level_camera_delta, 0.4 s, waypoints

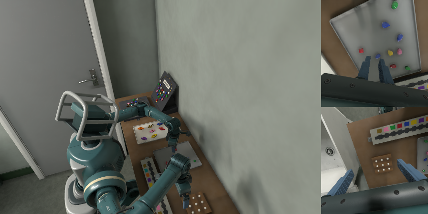R 43 888 504, 0 100 0, -31 0 95, 110. L 35 1059 895, 0 100 0, -27 0 -96, 22. Base. Camera 1124, -3 63 78, 100 5 0

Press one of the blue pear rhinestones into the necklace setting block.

R500500500500500500500 L549511426500510500500 B500500500
